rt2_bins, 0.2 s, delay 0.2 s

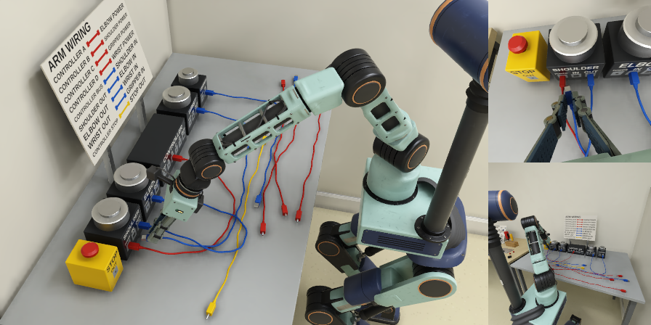R 588 342 78, 48 11 -87, 23 -97 0, 13. Base. Camera 188 1059 1055, 17 -71 -68, -97 -24 0

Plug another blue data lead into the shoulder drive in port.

0 131 126 124 128 128 112 255 128 128 128
